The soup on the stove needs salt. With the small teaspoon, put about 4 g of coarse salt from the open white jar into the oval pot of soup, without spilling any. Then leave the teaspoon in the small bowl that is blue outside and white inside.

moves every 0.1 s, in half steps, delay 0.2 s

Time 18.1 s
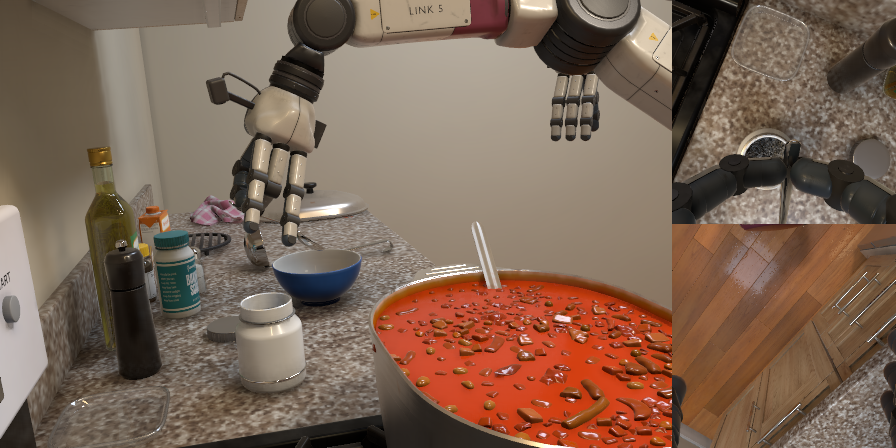C513 R602525517500600500442500418126t500425645i523574647m500574647r477574647e673468553 L469533429449585485459491591002t500513629i523410639m500494631r477411640e579484451

L504492498485502534500
L498498496485502534500
L490500492485502532500
L482502490485500530500
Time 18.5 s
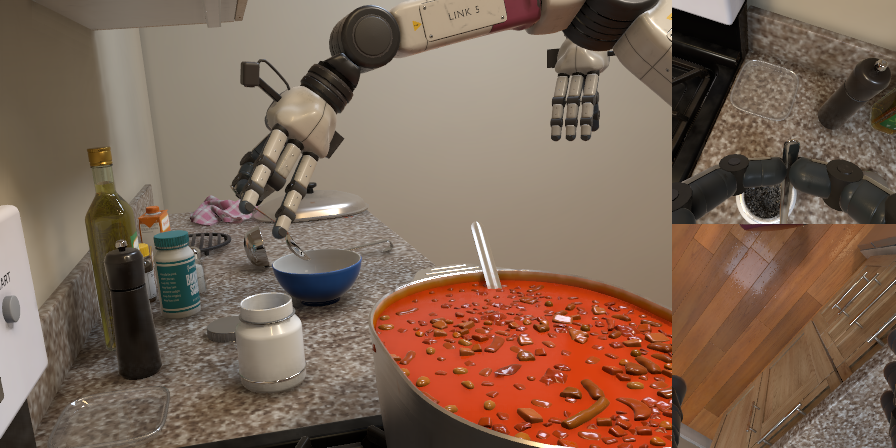C513 R602525517500600500442500418126t500425645i523574647m500574647r477574647e673468553 L469530429429567478464491593001t500512629i523410639m500494631r477411640e588479458

L478504488487500528500
L478506488489500526500
L480504488492500520500
L484504492494500516500
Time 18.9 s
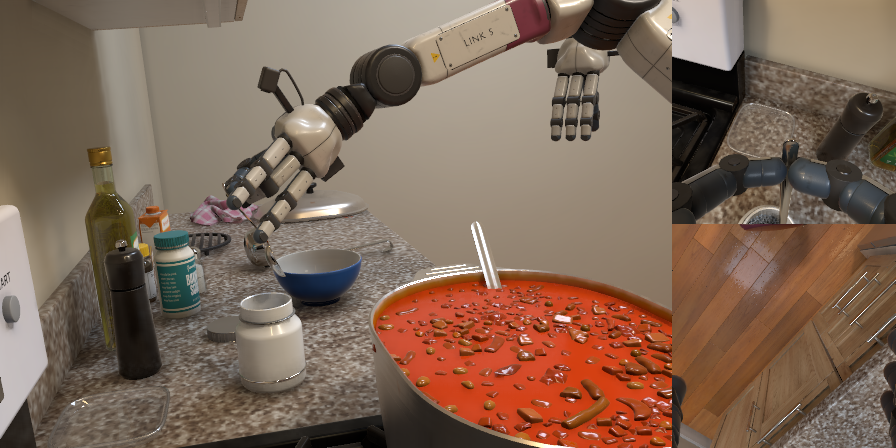C513 R602525517500600500442500418126t500425645i523574647m500574647r477574647e673468553 L465530426417548473466493594000t500512629i523410639m500494631r477411640e588481460

L490504496
hold
hold
hold
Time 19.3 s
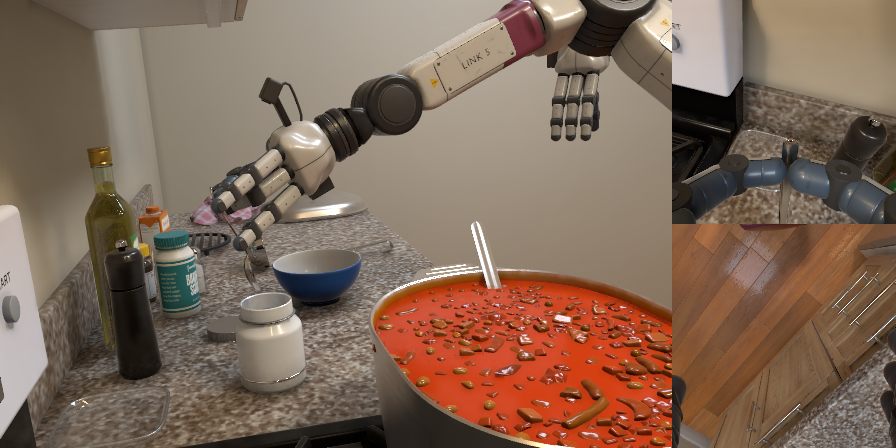C513 R602525517500600500442500418126t500425645i523574647m500574647r477574647e673468553 L462530425413539472467493594000t500512629i523410639m500494631r477411640e586482460

L504514504494496504500
L506530506488494506500
L508544508486492508500
L510550506488492510500
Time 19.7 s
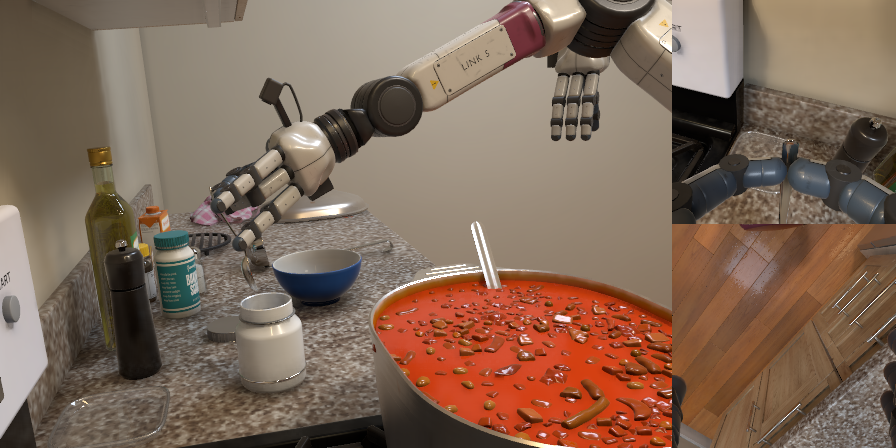C513 R602525517500600500442500418126t500425645i523574647m500574647r477574647e673468553 L463532425412537469465495594000t500512629i523410639m500494631r477411640e586486465

L512554504492494512500
L510554502494498512500
L506552502496498508500
L504546500
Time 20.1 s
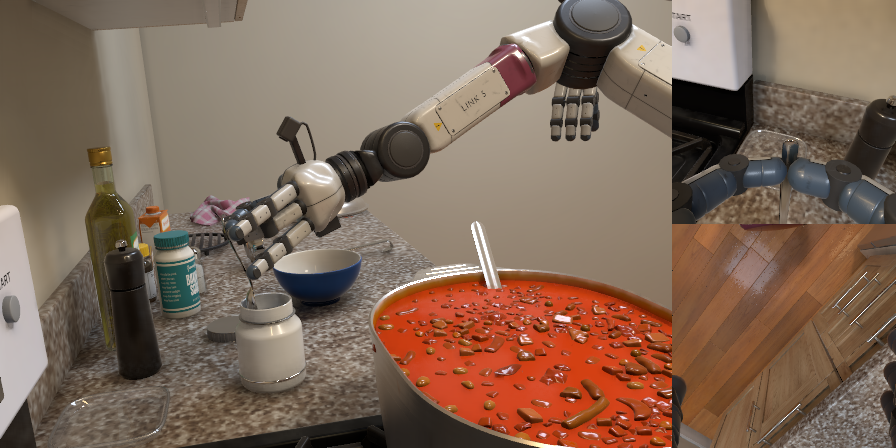C513 R602525517500600500442500418126t500425645i523574647m500574647r477574647e673468553 L465542426411528463461500592000t500512629i523410639m500494631r477411640e584495474

L502538502
L502532500
L502530500502500496500
L500526500502500492500
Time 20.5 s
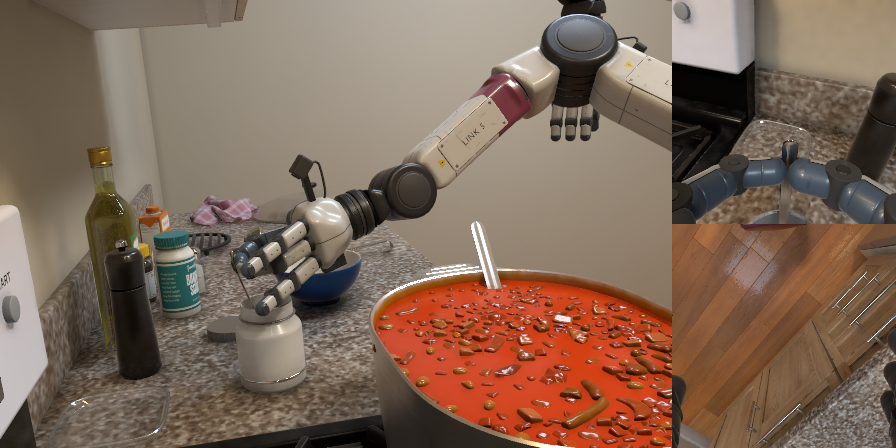C513 R602525517500600500442500418126t500425645i523574647m500574647r477574647e673468553 L466551426411525462461500592000t500512629i523410639m500494631r477411640e582500475

L500518500504500488500
L500512500508500482500
L498506500510502480500
L500506500508502478500
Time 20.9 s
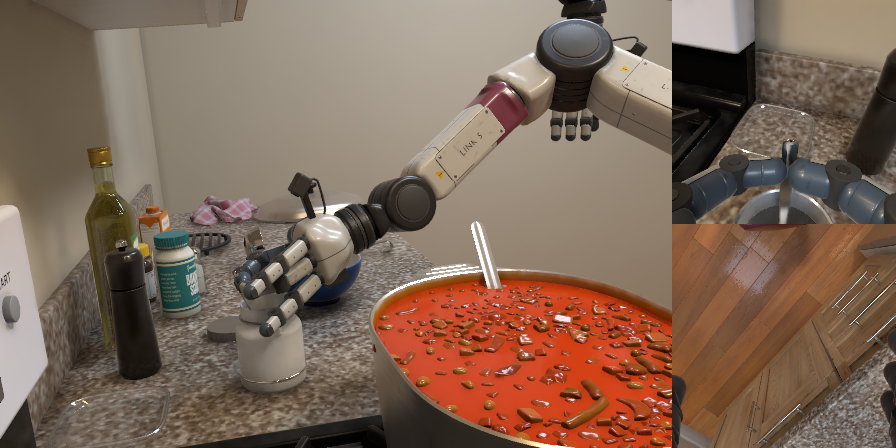C513 R602525517500600500442500418126t500425645i523574647m500574647r477574647e673468553 L466557426413532463461500592000t500512629i523410639m500494631r477411640e581498473

L500504500508500478500
L498504500508500478500
L498502498510500478500
L496500498510500478500
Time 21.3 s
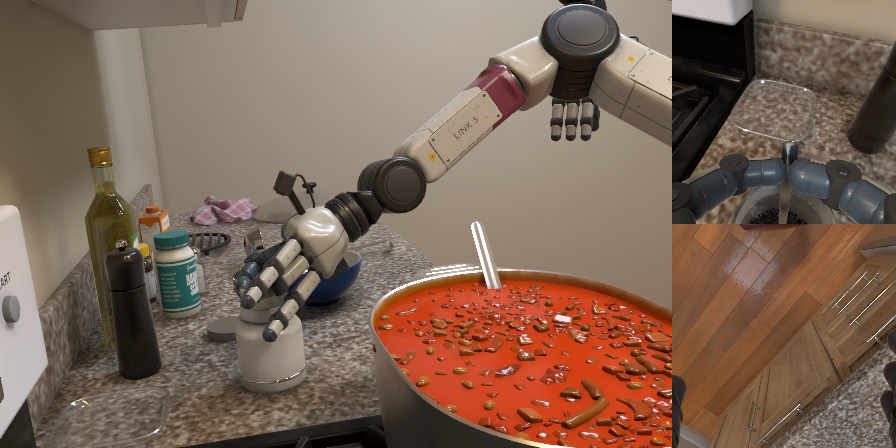C513 R602525517500600500442500418126t500425645i523574647m500574647r477574647e673468553 L466558426419547465461500592000t500512629i523410639m500494631r477411640e580495469

L494496498510500478500
L490494496510500478500
L486490494508500478500
L484490492508500478500
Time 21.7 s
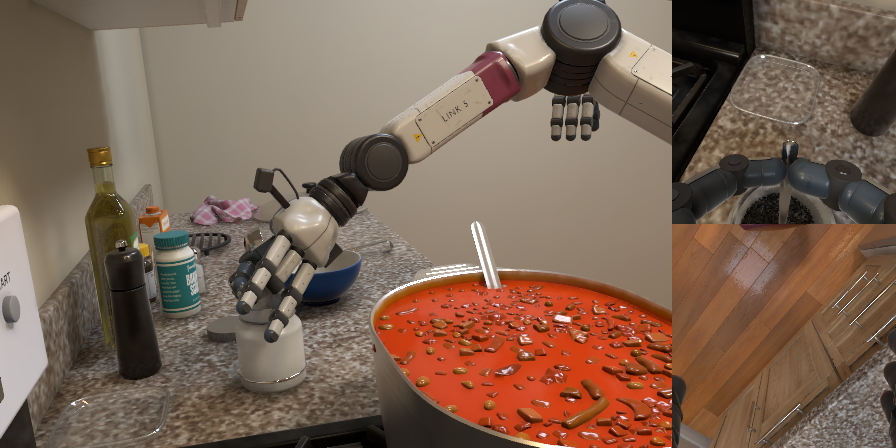C513 R602525517500600500442500418126t500425645i523574647m500574647r477574647e673468553 L465558426428562469461500592000t500512629i523410639m500494631r477411640e578494464

L484490494508500480500
L482490494510500480500
L480490492510500478500
L480492490510500476500
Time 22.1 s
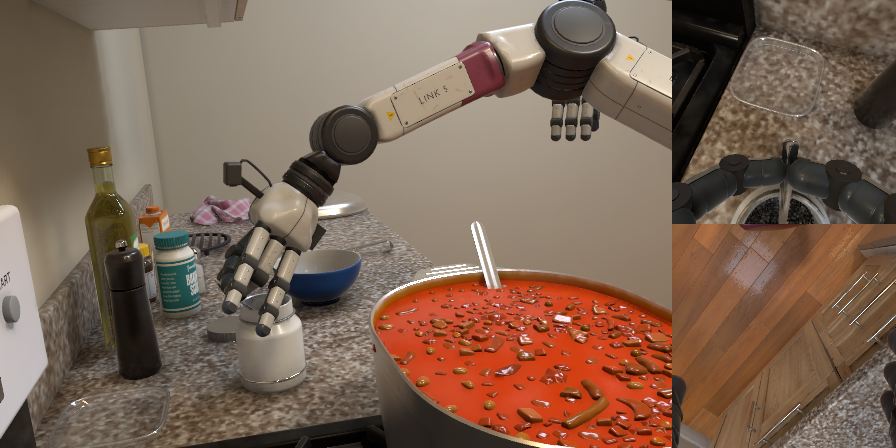C513 R602525517500600500442500418126t500425645i523574647m500574647r477574647e673468553 L462557425438574474461500592000t500512629i523410639m500494631r477411640e572496458

L480492492510502476500
L480490492508502480500
L484484492506500488500
L488478494
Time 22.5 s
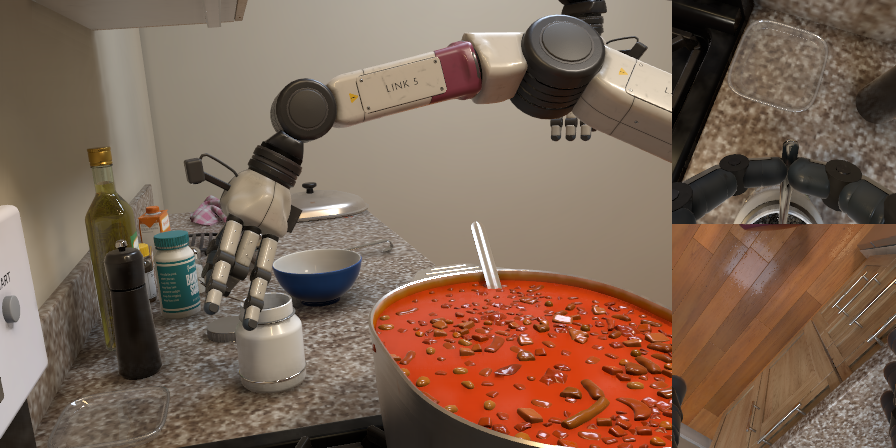C513 R602525517500600500442500418126t500425645i523574647m500574647r477574647e673468553 L458555423452585479461500592000t500512629i523410639m500494631r477411640e563503446

L492472498
L494470498
L496468498
L496466498
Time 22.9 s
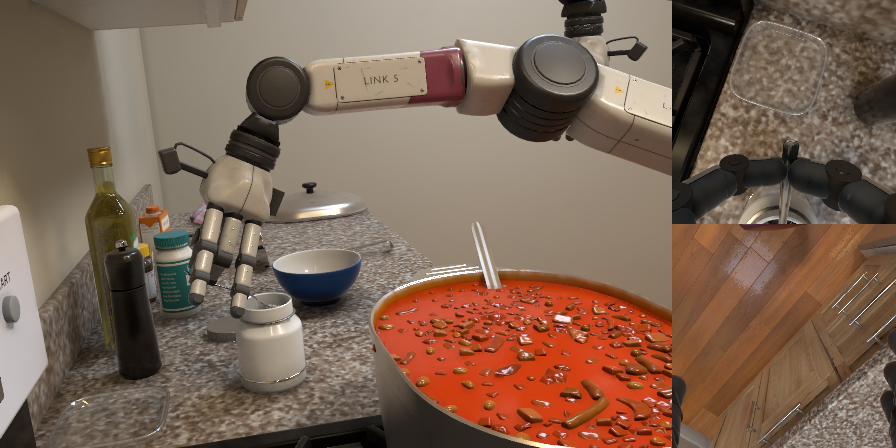C513 R602525517500600500442500418126t500425645i523574647m500574647r477574647e673468553 L456550422455587481461500592000t500512629i523410639m500494631r477411640e560506440

L498468500
L498476498
L498486500
L500496500500500498500
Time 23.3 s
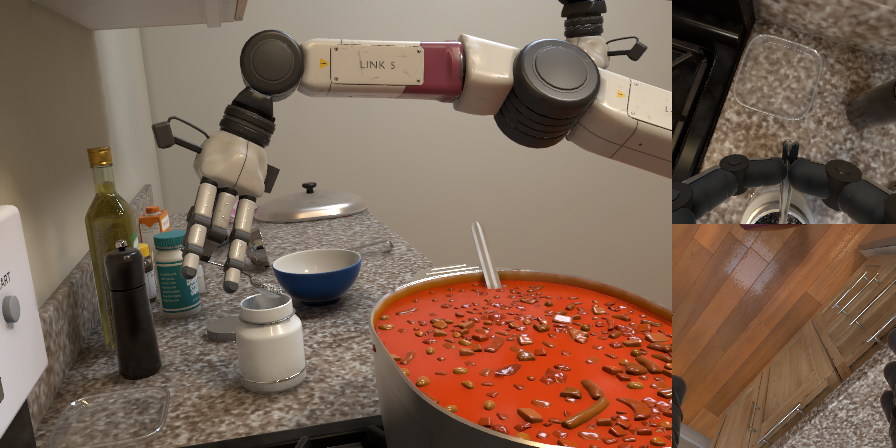C513 R602525517500600500442500418126t500425645i523574647m500574647r477574647e673468553 L455543422455587481461500592000t500512629i523410639m500494631r477411640e559508436

hold
hold
hold
hold
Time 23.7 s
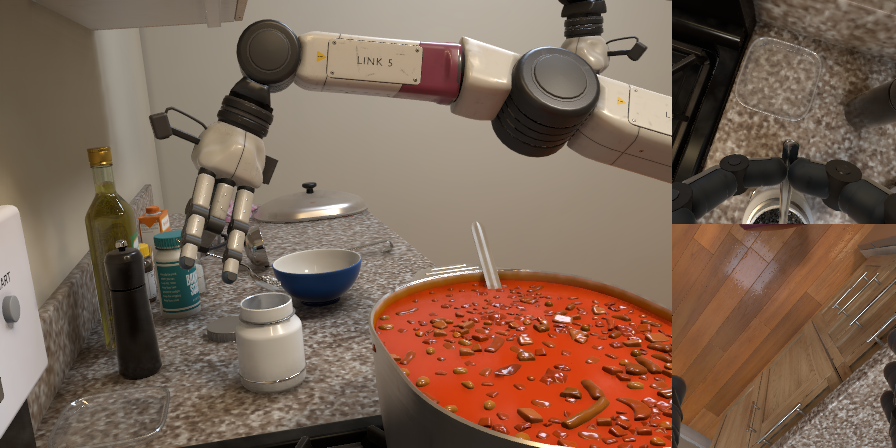C513 R602525517500600500442500418126t500425645i523574647m500574647r477574647e673468553 L455542422456588481461500592000t500512629i523410639m500494631r477411640e558510434

hold
L508498492502500498500
L518494484502498496500
L528488481502496494500
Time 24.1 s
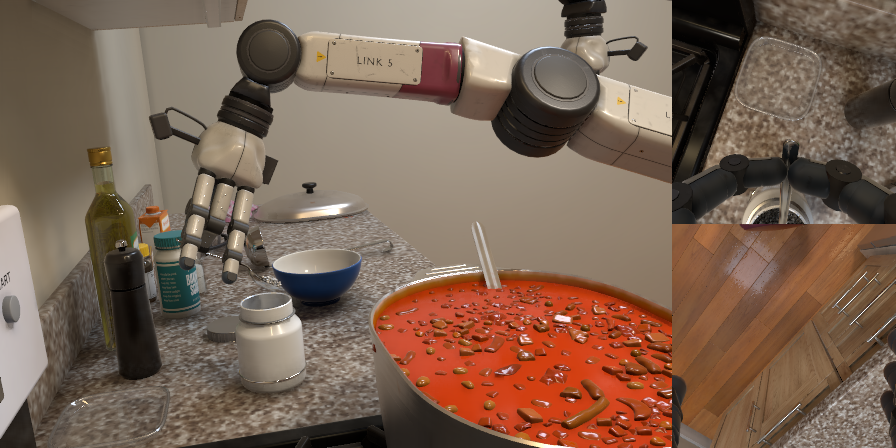C513 R602525517500600500442500418126t500425645i523574647m500574647r477574647e673468553 L455542422456588481461500592000t500512629i523410639m500494631r477411640e559509435

L535486475502494492500
L541486471504494490500
L547484469504494490500
L557480471504492490500
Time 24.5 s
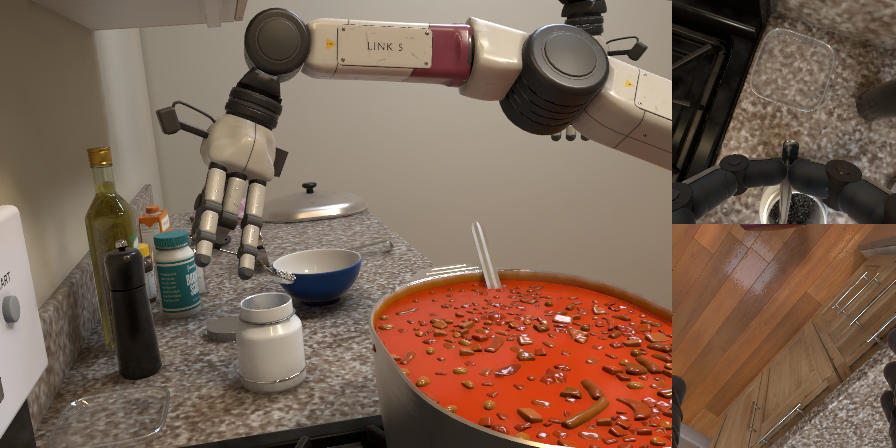C513 R602525517500600500442500418126t500425645i523574647m500574647r477574647e673468553 L461540417461590482458500591000t500512629i523410639m500494631r477411640e563500436

L565480473504490492500
L569480473504488492500
L573478473504486492500
L573476471504486490500
